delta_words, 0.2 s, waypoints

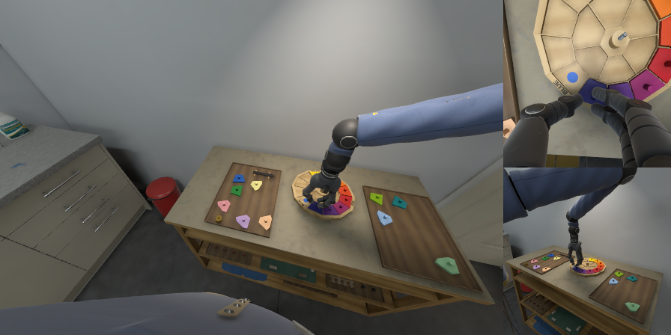R 286 638 429, -1 100 0, 97 1 -24, 14, tips 0 -19 176, 15 17 177, -15 18 177. Base. Camera 707, 0 70 71, 100 1 0

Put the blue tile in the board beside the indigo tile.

R left 29 up 11 away 15 cw 5 open 3t500498501i500501501m500502501 B500500500
